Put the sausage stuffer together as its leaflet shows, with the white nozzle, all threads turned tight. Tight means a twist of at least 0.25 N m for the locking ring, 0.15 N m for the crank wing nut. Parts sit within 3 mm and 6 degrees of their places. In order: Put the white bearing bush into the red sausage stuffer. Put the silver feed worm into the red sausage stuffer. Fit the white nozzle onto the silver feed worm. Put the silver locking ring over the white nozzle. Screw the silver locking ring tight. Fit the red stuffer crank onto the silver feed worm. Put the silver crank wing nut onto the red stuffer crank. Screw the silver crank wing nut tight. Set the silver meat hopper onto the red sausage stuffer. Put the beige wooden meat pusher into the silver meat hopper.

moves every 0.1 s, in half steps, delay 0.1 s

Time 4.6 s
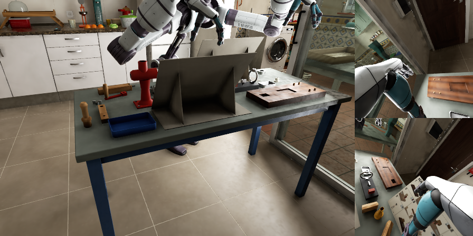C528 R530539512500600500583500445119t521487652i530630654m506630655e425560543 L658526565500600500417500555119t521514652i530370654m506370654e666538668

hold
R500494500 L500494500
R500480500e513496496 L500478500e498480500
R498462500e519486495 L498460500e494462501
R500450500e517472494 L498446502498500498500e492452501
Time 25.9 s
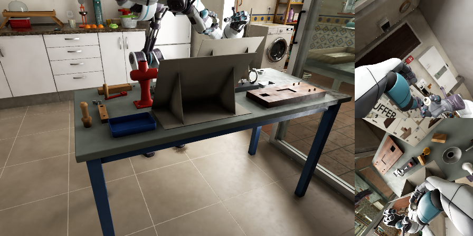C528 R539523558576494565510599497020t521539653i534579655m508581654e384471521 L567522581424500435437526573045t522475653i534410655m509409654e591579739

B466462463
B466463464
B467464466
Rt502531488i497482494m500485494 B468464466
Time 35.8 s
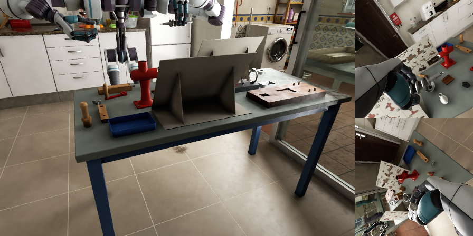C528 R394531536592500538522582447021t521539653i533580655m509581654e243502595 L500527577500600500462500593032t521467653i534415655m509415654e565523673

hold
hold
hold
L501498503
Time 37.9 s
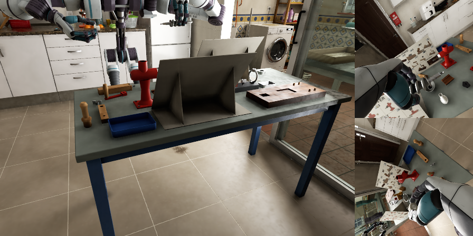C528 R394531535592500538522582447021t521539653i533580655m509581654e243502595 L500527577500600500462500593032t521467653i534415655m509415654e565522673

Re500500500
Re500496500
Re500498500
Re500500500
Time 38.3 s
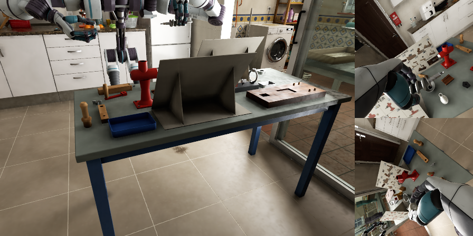C528 R394531535592500538522582447021t521539652i533580655m509581654e243502595 L500526577500600500462500593032t521467653i534415655m509415654e565523673

Re500500500
Re500500500
Re500500500
Re500500500
Re500500500
Re500504500
Re500500500
Re500500500
Re500500500
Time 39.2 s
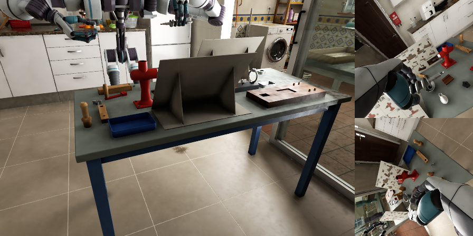C528 R394531535592500538522582447021t520539652i533580655m509581654e243502595 L500527577500600500462500593032t521467653i534415655m509415654e565523673

Re500504500
Re500498500
Re500498500
Re500500500
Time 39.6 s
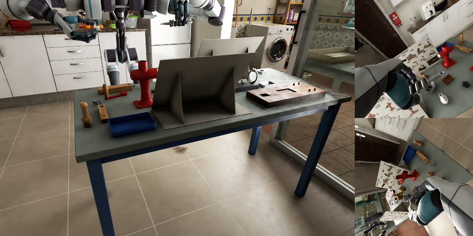C528 R394531535592500538522582447021t520539652i533580655m509581654e243502595 L500527577500600500462500593032t521467653i534415655m509415654e565523672

Re500504500
Re500498500
Re500498500
hold
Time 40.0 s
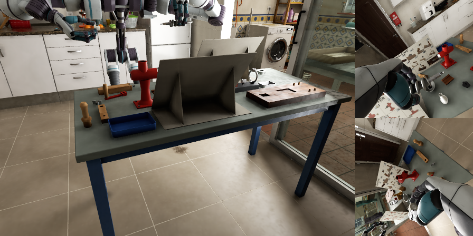C528 R394531535592500538522582447021t520539652i533580655m509581654e243502595 L500527577500600500462500593032t521467653i534415655m509415654e565523672

hold
hold
R498500499
hold
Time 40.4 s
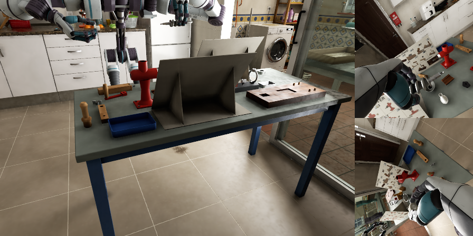C528 R394531535592500538522582447021t520539652i533580655m509581654e243502595 L500527577500600500462500593032t521467653i534415655m509415654e565523673

R497500497500502500500
R495500496
R494500494
R494502494500502500500
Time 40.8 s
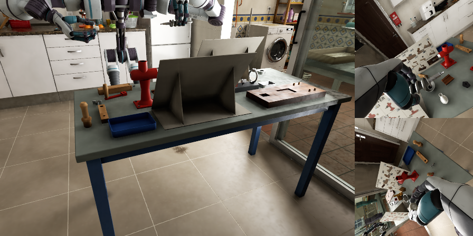C528 R393531534593500538522582447021t520539652i533580655m509581654e243503596 L500527577500600500462500593032t521467653i534415655m509415654e565523673

R492504493
R490502491500502500500
R490502491500502500500
R488504490500504500500
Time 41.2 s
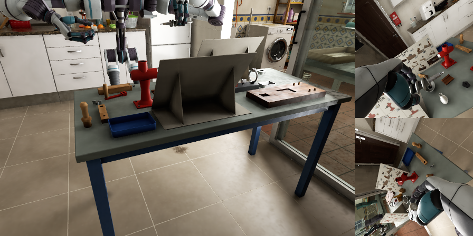C528 R392532533593500536521582446021t520539652i533580655m509581654e243504596 L500527577500600500462500593032t521467653i534415655m509415654e565523673

R489504488e498516508
R489504488503504499500e498518506 Le499506496
R489504488e500518508
R490502486501502498500e498514506
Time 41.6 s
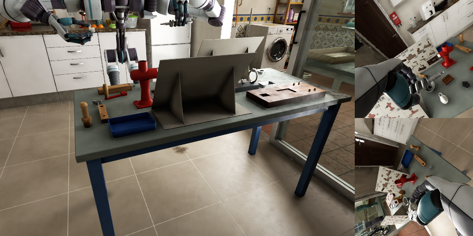C528 R389532530594499534520582447021t520539652i533580655m509581654e242507598 L500526577500600500462500593032t521467653i534415655m509415654e565524672

R489510488500504500500e501518504
R491510489503504499500e501522504 Lt503470490i498517494
R492506487e502518501
R494506486501502498500e503516499
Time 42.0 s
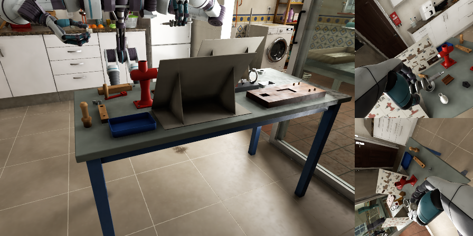C528 R387534527595498532520583447021t520539652i533580655m509581654e242510599 L500527577500600500462500593032t521468653i533416654m509416654e565523672

R495508488501502498500e502520501
R497508489503502499500e502526501
R497508489503502499500e505524497
R500508487e506524495
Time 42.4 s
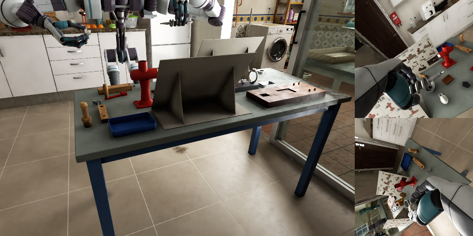C528 R386535524595496531520583448021t520539652i533580655m509581654e242515599 L500526577500600500462500593032t521468653i533416654m509416654e565523672

R504510489501500498500i498482494e506524494
R505508489e507520492
R507510492503500499500e507520492
R509508492503500499500
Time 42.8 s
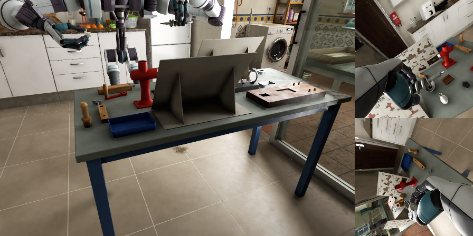C528 R387537522595495531521583448021t520539652i534580655m509581655e244520597 L500527577500600500462500593032t521468653i533416654m509416654e565523672

R511508491
R513508492501498498500e510518487
R515506492503498499500e514518483
R515506492503498499500e511516485
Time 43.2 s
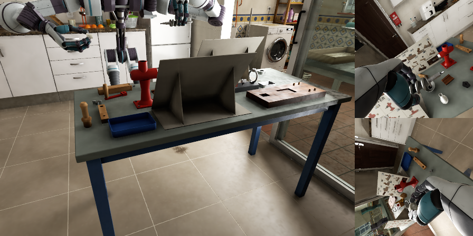C528 R390539520595493532523583450021t520539652i534580655m509581655e246524595 L500526577500600500462500593032t521468653i533416654m509416654e565523672

R514508494e510514487
R516506495500498500500e514514483
R518504495500496500500e512510483
R518506497e514508481
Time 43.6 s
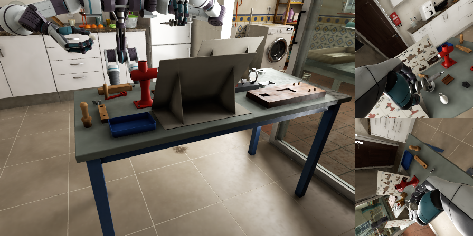C528 R393540519594493533524584451021t520539652i534580655m509581655e249528591 L500526577500600500462500593032t521468653i533416654m509416654e565523672

R516504497502498501500e514506481
R516502497502496501500e512506483
R516502497e512504483
R516502497499498502500e511504485
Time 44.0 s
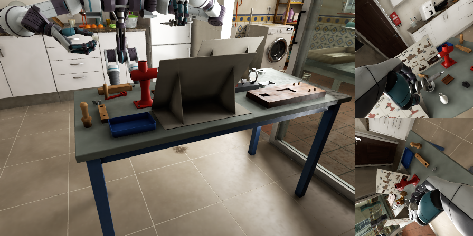C528 R397541518593492536525584453021t520539652i534580655m509581655e251530587 L500527577500600500462500593032t521468653i533416654m509416654e565523672

R513502498499498502500e510504487
R513502500e507502490
R511502499500498500500e507502490
R509500499e507500490
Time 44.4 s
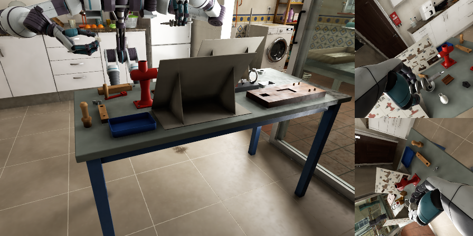C528 R400542518593493537525584453021t520539652i534580655m509581655e254530585 L500527577500600500462500593032t521468653i533416654m509416654e565523672

R507500498499498502500e505500491
R506502500e504500493
hold
R502500501
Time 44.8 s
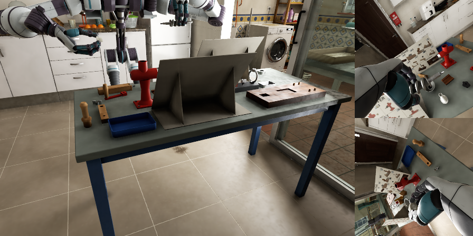C528 R402542517592494538525585453021t520539652i534580655m509581655e255531583 L500527577500600500462500593032t521468653i533416654m509416654e565523672

hold
hold
R527532468505500497500
R551566436508498494500
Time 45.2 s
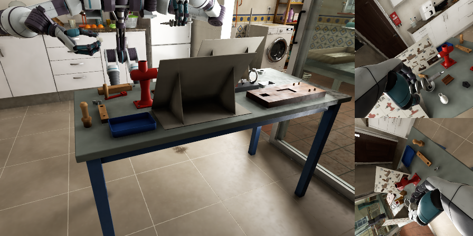C528 R402542517592494538525585453020t520539652i534580655m509581655e255531582 L500526577500600500462500593032t521468653i533416654m509416654e565523672

R562578421510498495500
R557574419510500495500
R553568424510500495500e583564457
R550568427509502497500t504531488
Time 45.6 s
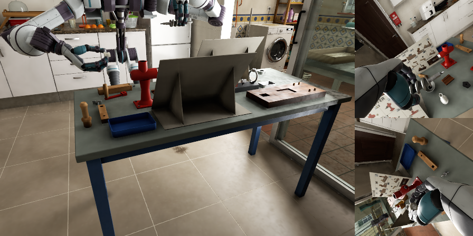C528 R414559500591487539530587460020t520539652i534580655m509581655e272550572 L500527576500600500462500593032t521468653i533416654m509416654e565523672

R548562425509502497500
R550560427509502497500 L500498500
R554552439507502498500
R555542458505502497500
